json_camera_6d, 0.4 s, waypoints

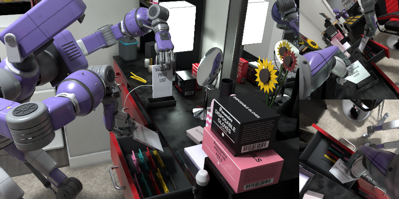R -59 101 1073, 75 43 51, -58 79 19, 3, tips 15 37 123, 20 57 124, 4 53 125, -13 58 120. L 51 -132 1284, 2 91 41, -24 -39 89, 3, tips 15 -37 124, 20 -55 125, 4 -55 124, -13 -58 120. Camera 797, 1 -88 -47
{"right": {"position": [-0.059, 0.101, 1.073], "rotation": [0.318, 0.437, -0.841, -0.582, 0.791, 0.191], "gripper": 0.003, "thumb": [0.015, 0.037, 0.123], "index": [0.020, 0.057, 0.124], "middle": [0.004, 0.053, 0.125], "ring": [-0.013, 0.058, 0.120]}, "left": {"position": [0.051, -0.132, 1.284], "rotation": [-0.970, 0.112, -0.215, -0.242, -0.389, 0.889], "gripper": 0.003, "thumb": [0.015, -0.037, 0.124], "index": [0.020, -0.055, 0.125], "middle": [0.004, -0.055, 0.124], "ring": [-0.013, -0.058, 0.120]}}

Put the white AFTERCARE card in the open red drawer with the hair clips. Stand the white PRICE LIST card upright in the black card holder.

{"right": {"position": [-0.047, 0.140, 1.100], "rotation": [0.399, 0.287, -0.871, -0.480, 0.874, 0.068], "gripper": 0.000, "thumb": [0.015, 0.051, 0.118], "index": [0.020, 0.049, 0.121], "middle": [0.005, 0.047, 0.121], "ring": [-0.013, 0.059, 0.120]}, "left": {"position": [0.048, -0.111, 1.296], "rotation": [-0.972, 0.110, -0.207, -0.234, -0.430, 0.872], "gripper": 0.000, "thumb": [0.016, -0.053, 0.118], "index": [0.020, -0.045, 0.121], "middle": [0.004, -0.050, 0.122], "ring": [-0.013, -0.058, 0.120]}}
